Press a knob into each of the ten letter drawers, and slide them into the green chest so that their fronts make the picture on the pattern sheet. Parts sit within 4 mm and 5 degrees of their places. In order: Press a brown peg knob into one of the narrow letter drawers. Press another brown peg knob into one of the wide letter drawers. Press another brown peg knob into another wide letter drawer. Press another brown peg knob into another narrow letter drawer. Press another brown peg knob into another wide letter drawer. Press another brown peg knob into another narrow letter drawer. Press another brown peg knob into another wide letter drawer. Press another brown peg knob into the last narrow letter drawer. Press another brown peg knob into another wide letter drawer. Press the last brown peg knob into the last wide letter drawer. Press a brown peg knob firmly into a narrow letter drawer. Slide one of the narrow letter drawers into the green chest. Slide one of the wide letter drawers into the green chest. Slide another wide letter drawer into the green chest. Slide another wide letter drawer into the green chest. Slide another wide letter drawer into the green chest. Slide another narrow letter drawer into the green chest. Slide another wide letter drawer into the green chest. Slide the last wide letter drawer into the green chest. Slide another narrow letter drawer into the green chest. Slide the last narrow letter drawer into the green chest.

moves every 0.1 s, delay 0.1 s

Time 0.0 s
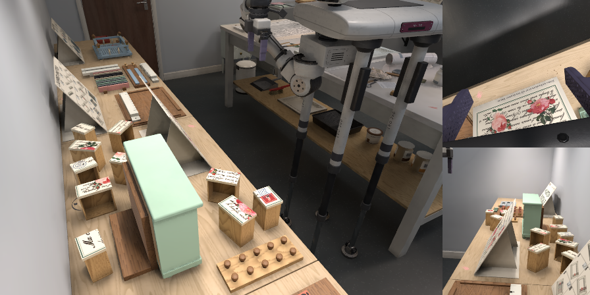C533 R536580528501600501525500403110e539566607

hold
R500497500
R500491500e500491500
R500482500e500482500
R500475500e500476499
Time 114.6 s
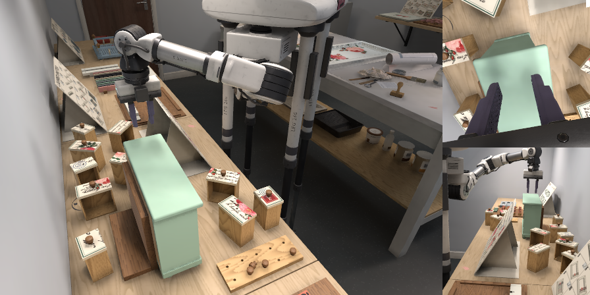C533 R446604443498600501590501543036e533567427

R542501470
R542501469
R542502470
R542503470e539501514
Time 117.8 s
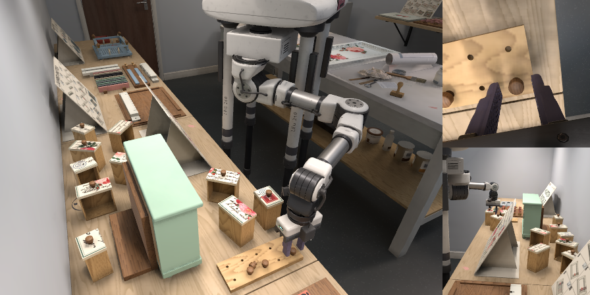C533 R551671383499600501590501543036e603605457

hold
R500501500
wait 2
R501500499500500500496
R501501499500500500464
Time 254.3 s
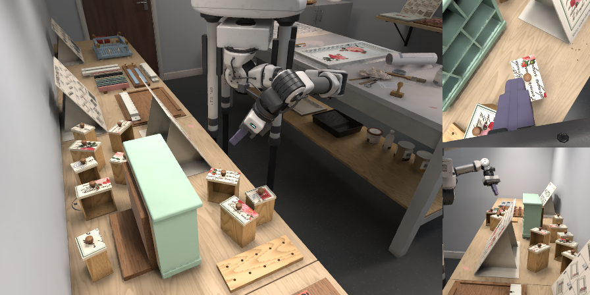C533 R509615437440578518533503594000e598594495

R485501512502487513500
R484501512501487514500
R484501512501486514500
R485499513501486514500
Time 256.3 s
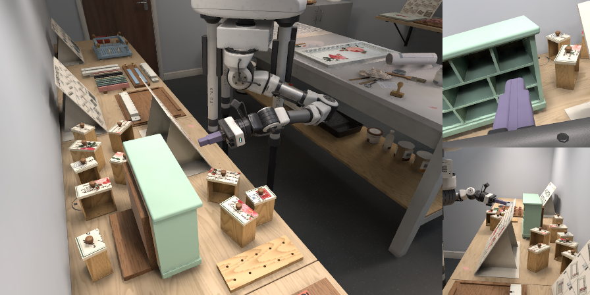C533 R485624449406518471470500596000e607632524

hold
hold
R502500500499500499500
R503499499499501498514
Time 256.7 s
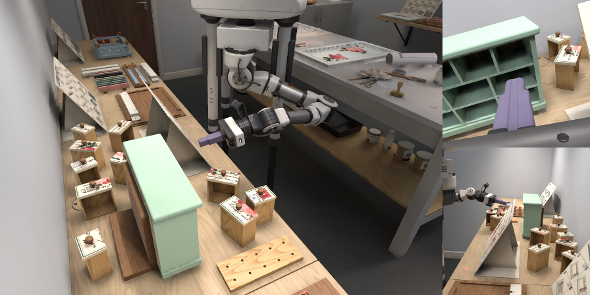C533 R485624449406517471471500596000e607633525

R505498498498503496508
R507497497498505495514
R510496496497507493500
R513494495496508490520
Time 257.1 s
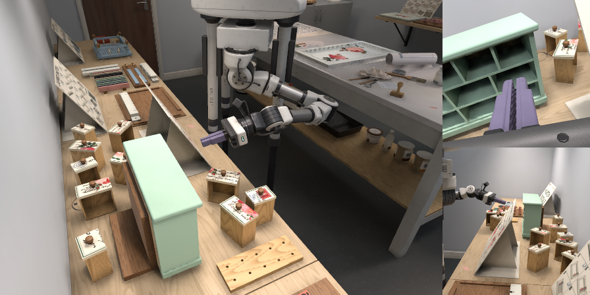C533 R488623448406522475475504597006e607632524

R516494494495510488500
R517495493494512487512
R517498491494512487500
R515500489494512486506
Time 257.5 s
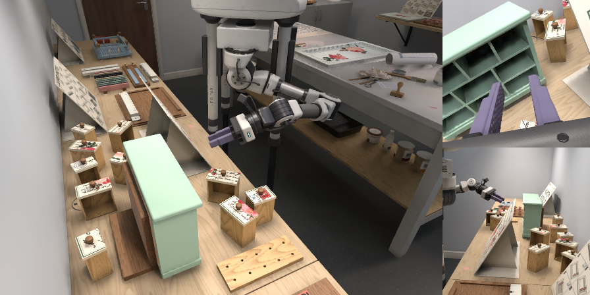C533 R494621446408537487492515599030e607627518

R515503490494512486500
R515506491494512486506
R516507491494512486500
R515506490494512486507
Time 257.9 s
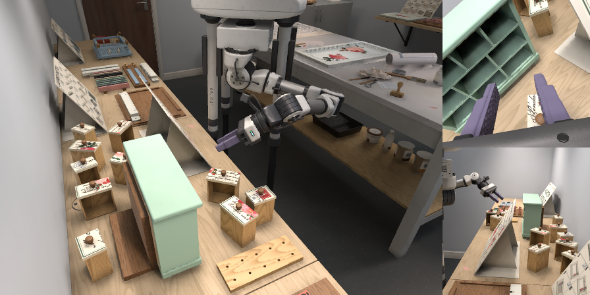C533 R500623442414551497510522597042e606619510

R515505489494512486500
R516505489494512486506e494475483
R517504489494512486500
R517504489494512486507
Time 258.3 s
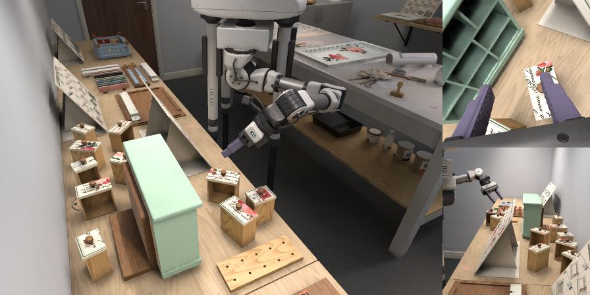C533 R507625437428569506534527590055e603610503

R516503488493512486500
R515504488494512486506
R516504488494512486500
R517505488494512486507
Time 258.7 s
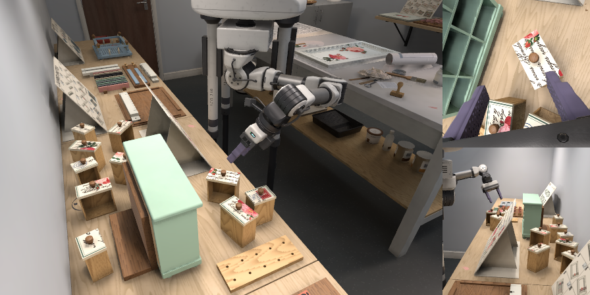C533 R514627433444582511554526580068e600601497

R517505488493512486500
R516506489494512486506
R517506489494512486500
R517507488494512486504
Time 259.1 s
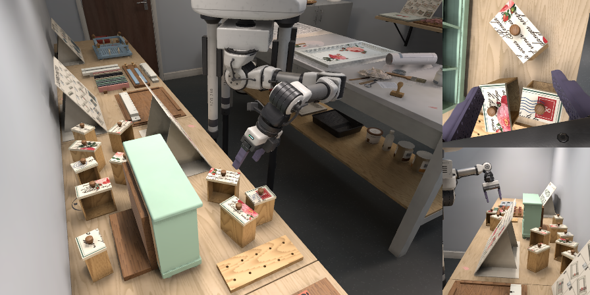C533 R520629428463592511571520567081e596595492

R517510488494511486500
R515514489494511487500
R513518490494510488500
R511521491495509490503
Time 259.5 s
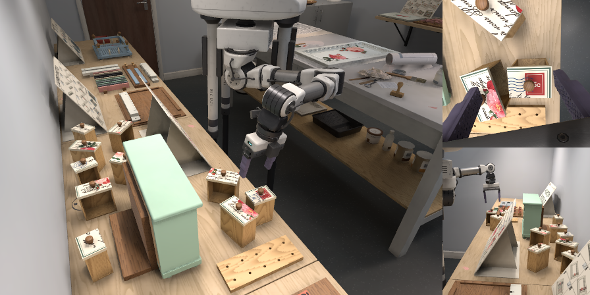C533 R527634423483598507584511553085e593590489

R508523493496507491500
R506523495497506493500
R504519496497505494500
R504515497498504496500
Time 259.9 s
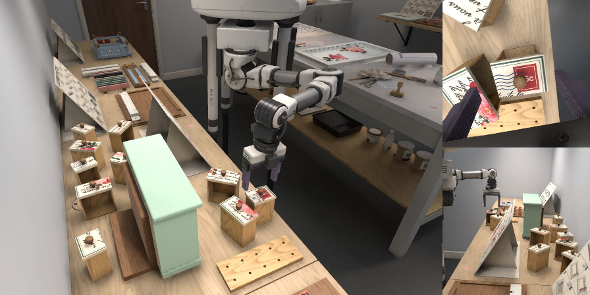C533 R530642420494600503590504544088e592591487

R502510498499502497500
R501506498
R501502499499500499500
hold
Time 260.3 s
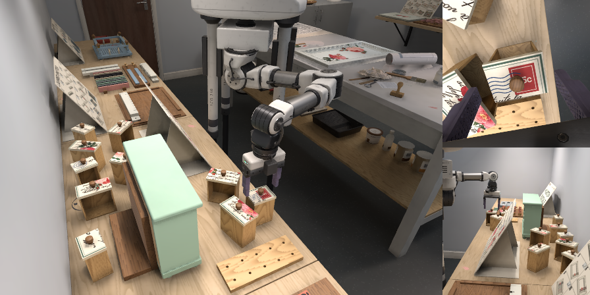C533 R531647419499600502591500541088e591592487

hold
hold
R499503500
R499506500500500500503
R499511500
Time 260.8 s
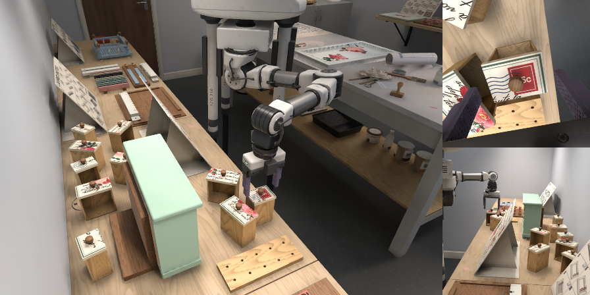C533 R532647419499600501591500541088e592592487

R500514500
R500514500
R500512501500500501497
R500511501
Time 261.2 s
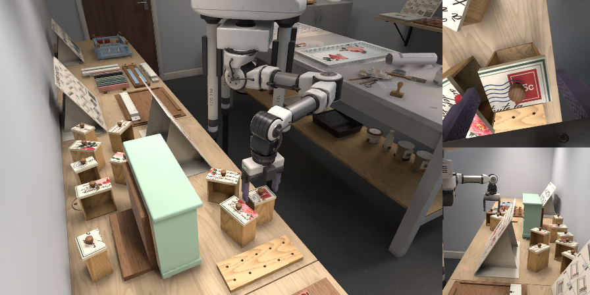C533 R531652419499600501591500541091e592594487

R500510501
R500507500
hold
R500501500
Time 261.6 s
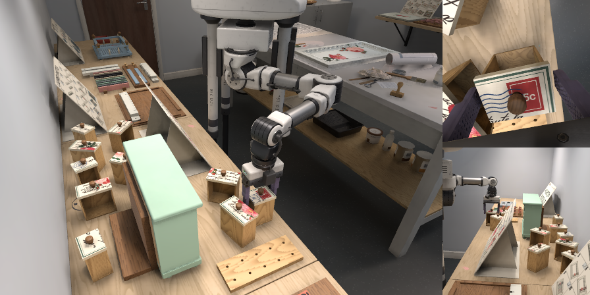C533 R531656420498600501591501541085e592596487

R499500500500500500460
R500500500500500500460
R500500500500500500460
R500500500500500500490
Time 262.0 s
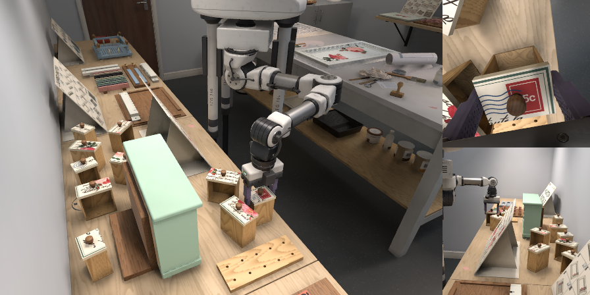C533 R531656420498600501591501541074e592597487

R500500500500500500490
R500500500500500500490
hold
R500499500
R500497499
R500494499
R500493499
R499492500
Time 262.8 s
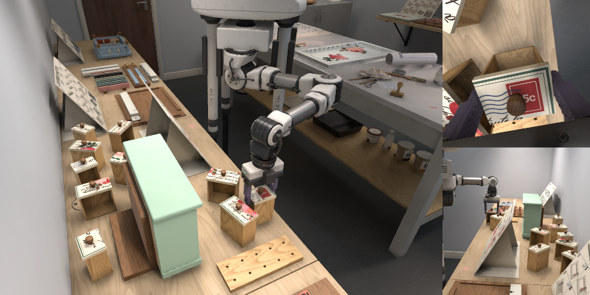C533 R531655419498600501591501541074e592596487

R499492500
hold
R500498500
hold
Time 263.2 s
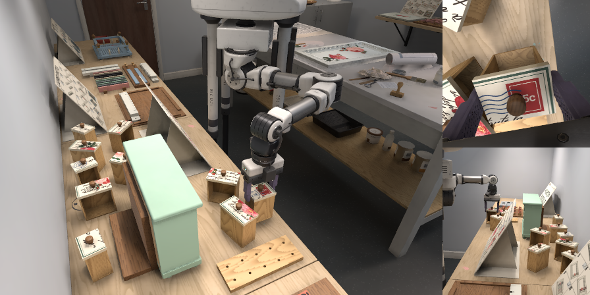C533 R531652419498600501591501541074e592595487

hold
R500497500
R501494501501499500500
R500489501501498500500
R499485501501497501500
R499479501502497501500
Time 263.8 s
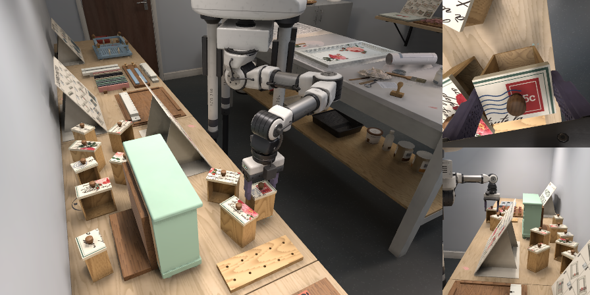C533 R531650420498600502591501542074e592593487

R500474501503496502500
R498468502503494502500
R498464504504492503500
R496462507505490505500
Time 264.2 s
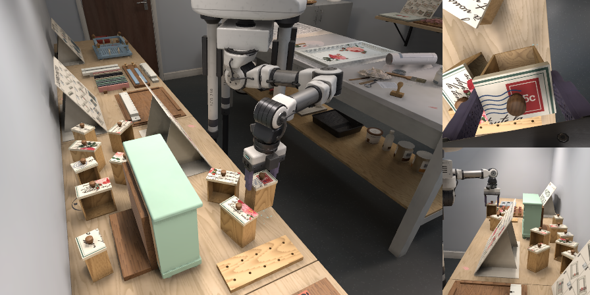C533 R531640420496600505588501548074e591589487

R494464508507488506500
R490472510507487508500
R485482511507487509500
R484490512508486509500
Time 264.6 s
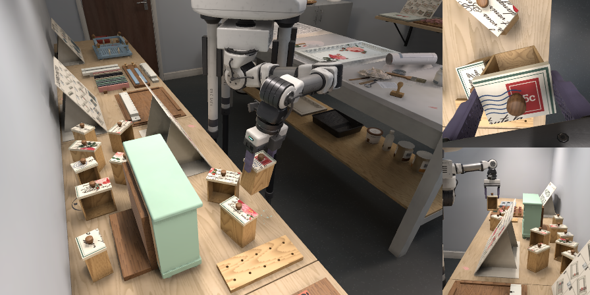C533 R528625423486598512579504562074e590584487

R484493512508487509500
R484494512507487510500
R483494512507487510500
R482494512507487510500
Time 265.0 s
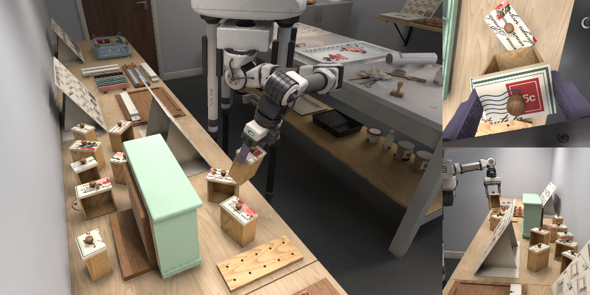C533 R521622428471594518565506576074e591586488

R482495511507487510500
R483495511507487510500
R484495511507487510500
R484495512507487510500
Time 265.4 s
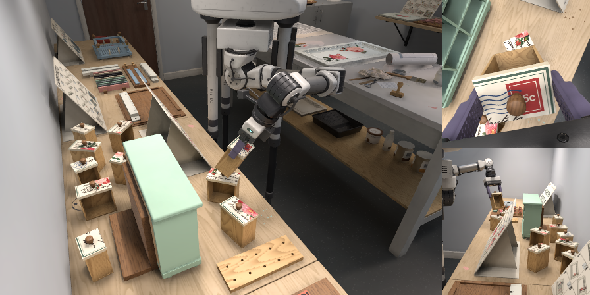C533 R514620433454587520548505587074e594590491

R484495512506487510500
R484495512505487511500
R484496512504487512500
R485498512503487512500
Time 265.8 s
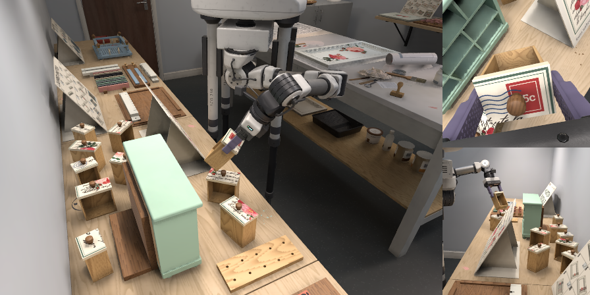C533 R507618438439577517531503595074e598595495

R485500512501488512500
R486500511501488513500
R486499511501487513500e512518523
R486499511501487513500
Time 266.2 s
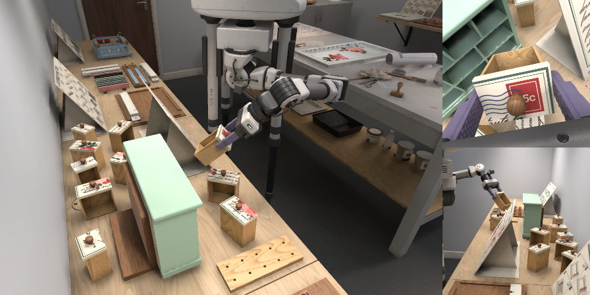C533 R501617443424565507512504599074e604603503

R486499511500488512500
R486500510500488512500
R487502509500488512500
R487503507500489513500
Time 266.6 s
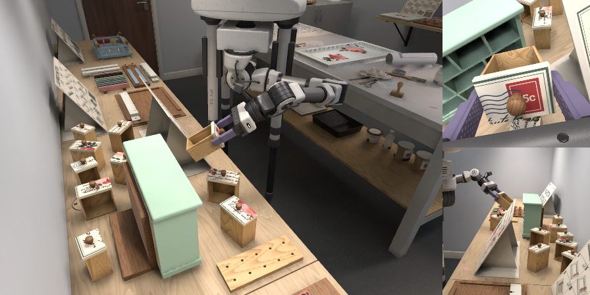C533 R495617447414551493494504600074e608610512

R487505505500491512500
R487507502499493511500
R488509501498494510500
R489509500498494509500
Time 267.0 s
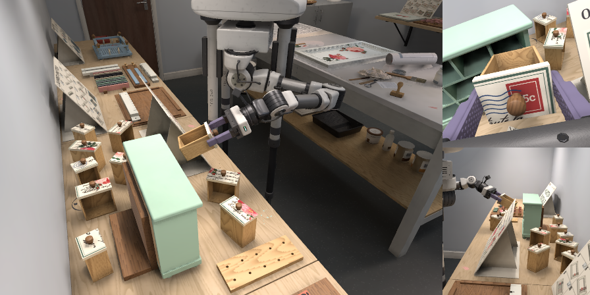C533 R490619449409536481480501598074e609618519

R490508499499495508500
R491507499499496507500
R492507499499497506500
R493506500498498505500
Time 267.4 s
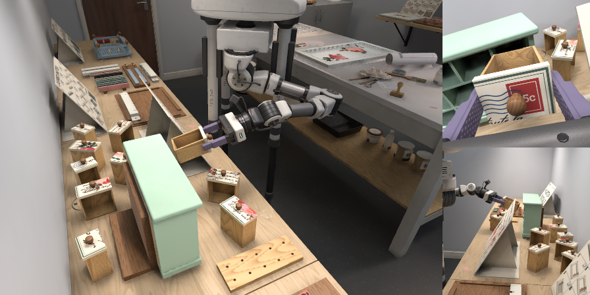C533 R485622449407524473472501596074e609625521

R494505500499499504500
R497504500499499503500
R499503500
R500501500500499501500
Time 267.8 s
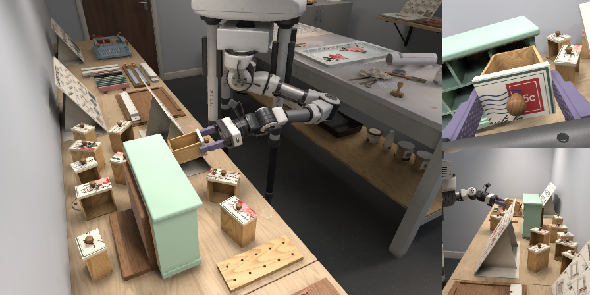C533 R483624449406518471470500596074e608629522

hold
R500500500500500500500
hold
R499500499
R496500497
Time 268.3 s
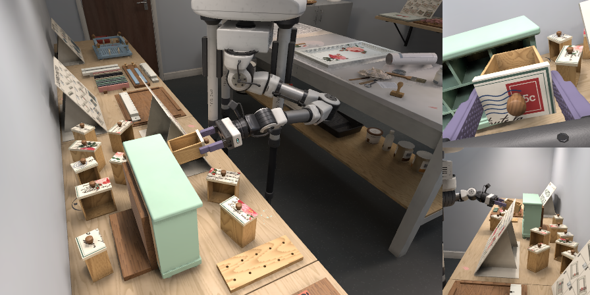C533 R483625449406518470470500595074e608630522

R492500495
R491501495500501501500
R493500496
R495500498
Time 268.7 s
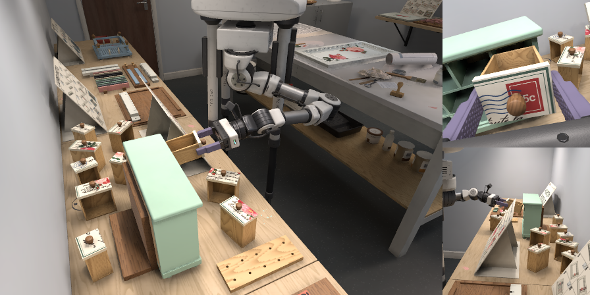C533 R481625448406518470470500595074e607629519

R496500499
R497500498
R497499497
R498499497499499500500
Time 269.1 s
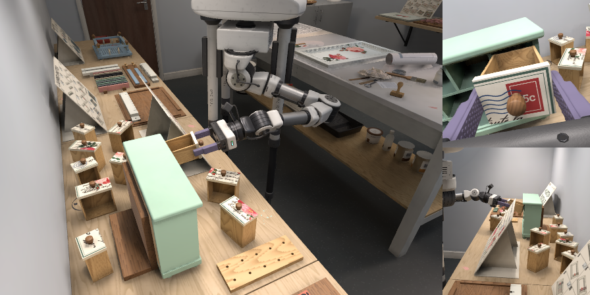C533 R479625447406517471471500596074e606628516

R499499498
R500499499500499501500
hold
hold
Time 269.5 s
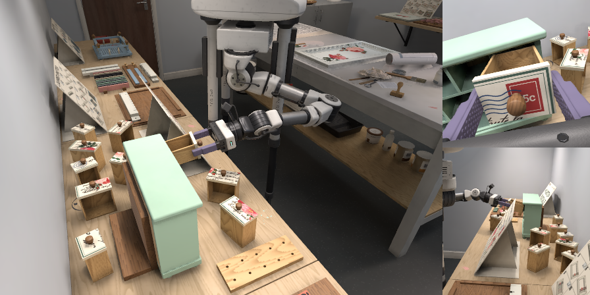C533 R478625446406517471470501595074e606627515

R499501500499498502500
R498503500498497504500
R497504500498496505500
R496505500498495505500
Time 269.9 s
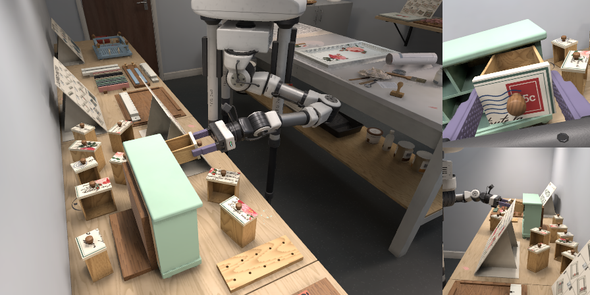C533 R478625446406515469469500595074e606629516

R496505501498494506500
R496505501497495506500
R495504501497495506500
R495504501498496505500
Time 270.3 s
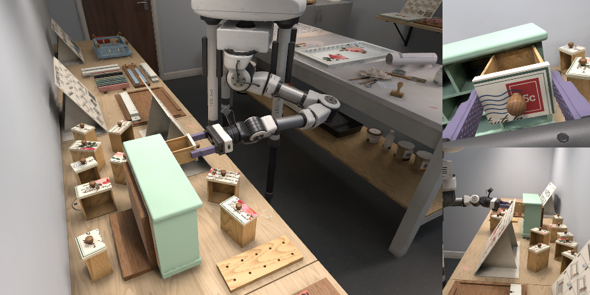C533 R476627447408505462462500593074e606629517

R496503501498497504500e502474490
R497503500499498503500e500484492
Re500492495
Re500498498
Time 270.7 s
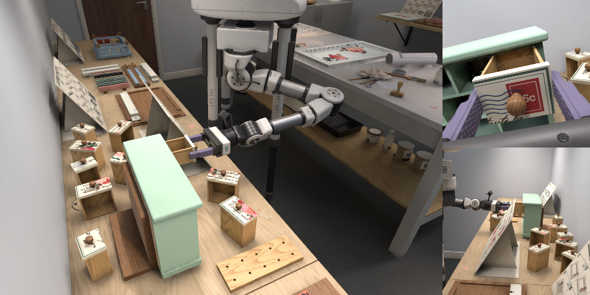C533 R474628447409498458458500591074e607620514

Re500499500
Re500497500
Re500499500
Re500500500
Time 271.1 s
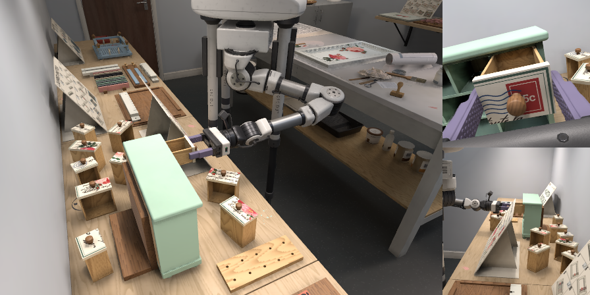C533 R474628447409498458458500591074e607619513

Re500500500
Re500500500
hold
R498500499
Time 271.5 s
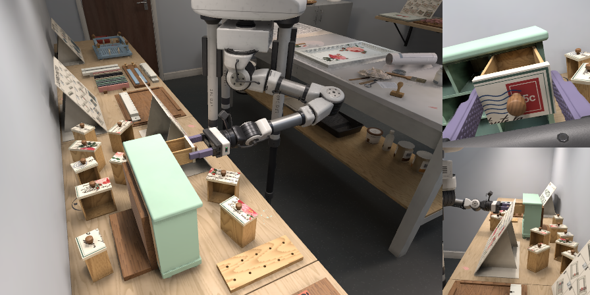C533 R474629447409498458458500591074e607619513

R496500498
R493500497
R491500496
R488500494500499500500
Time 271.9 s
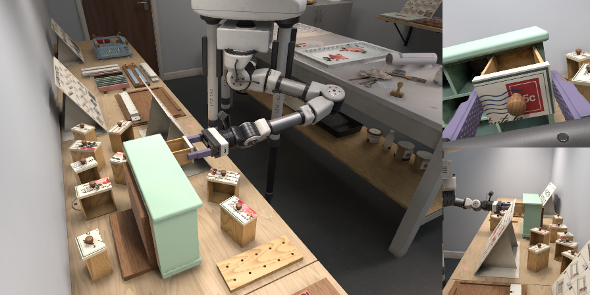C533 R472629446409498458458500591074e606615510

R486500493
R485500493
R485499493
R486499494
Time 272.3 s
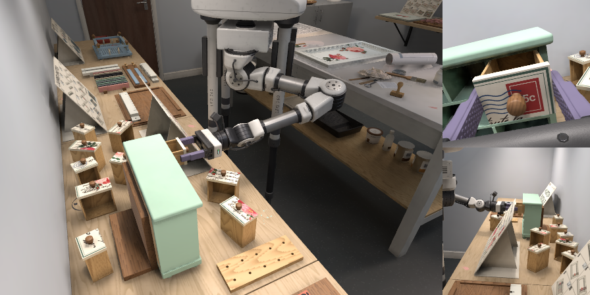C533 R467629444410498457457500590074e602606500

R488500495
R491500496
R493500497
R494500497
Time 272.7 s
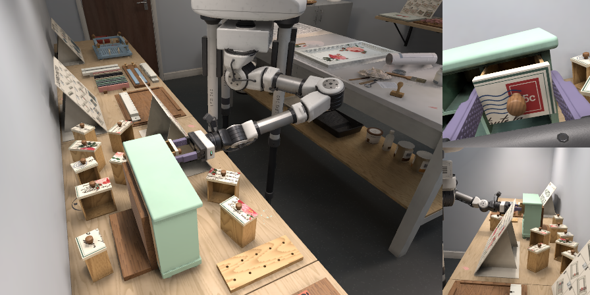C533 R462628442410498457457500590074e597603493

R495501498500500500514
R497501499500500500508
hold
hold
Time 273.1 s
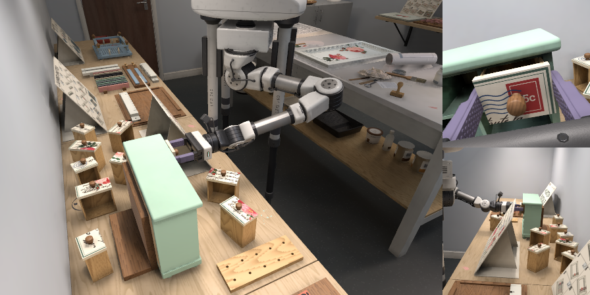C533 R460628441410498457457500590074e596602491

R500500500
R502499501
R505499503
R508500504
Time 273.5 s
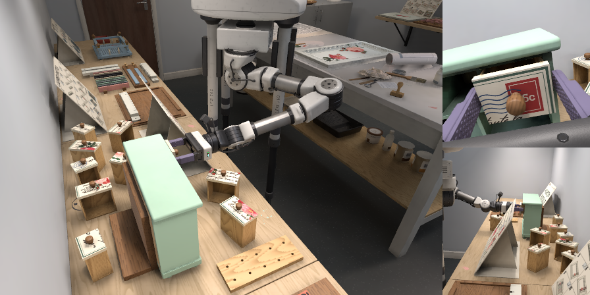C533 R460629441410498457457500590082e596602491

R509500504
R509500504
R508499504
R507500503
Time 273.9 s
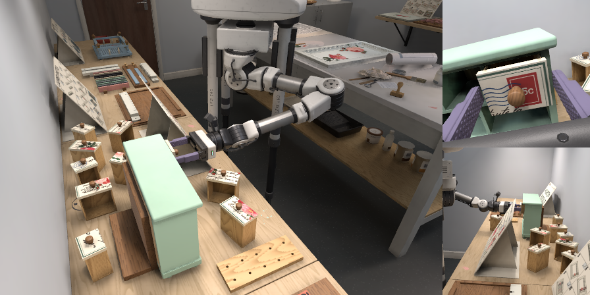C533 R463628442410498457457500590082e599604495

R505500502
R503500501
hold
hold
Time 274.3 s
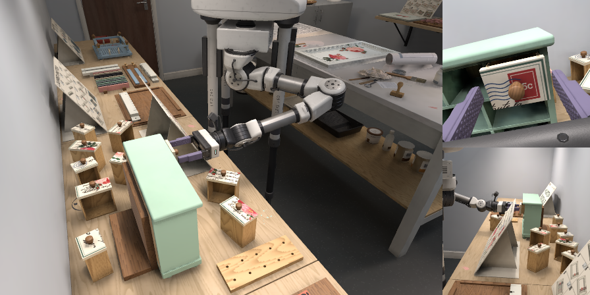C533 R465628443410498457457500590082e601605498

R500500500500500500474
hold
hold
hold
hold
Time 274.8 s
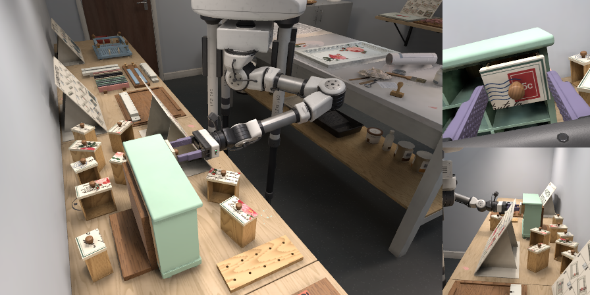C533 R466628444410498457457500590071e601605498

hold
hold
R498500499
R495501498
R493501497
